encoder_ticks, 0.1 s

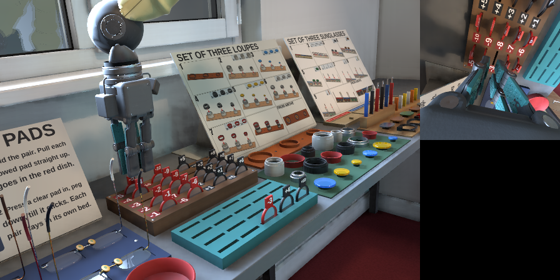R joints 141 0 36 98 -28 -53 -36, 704 86 72, 0 0 -100, -99 10 0, 13. Torso joints 405. Camera 198 463 294, 63 -72 -30, -77 -64 -8
3649,2047,2461,3159,1729,1450,1633,13,405

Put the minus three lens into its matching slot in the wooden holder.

3694,2060,2467,3226,1735,1468,1650,13,405
